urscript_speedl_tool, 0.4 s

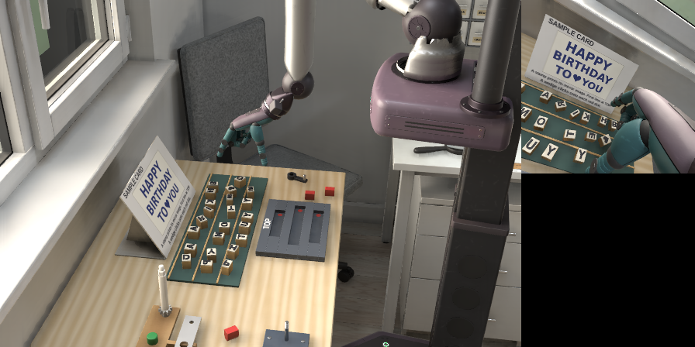R -47 832 1476, -11 98 -15, -96 -7 25, 72, tips 15 -12 123, 15 105 124, 6 44 74, -10 40 66, -22 39 60. Base. Camera 986, 0 51 86, 100 0 0

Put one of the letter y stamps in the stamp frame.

speedl(in_tool([0.073, -0.035, 0.060, 0.10, -0.22, 0.00]), a=5)
rq_move(64)
set_thumb([0.000, 0.000, 0.000])
set_index([0.000, 0.000, 0.000])
set_middle([0.000, 0.000, 0.000])
set_ring([0.000, 0.000, 0.000])
set_little([0.000, 0.000, 0.000])
set_base([0.000, 0.000, 0.000])
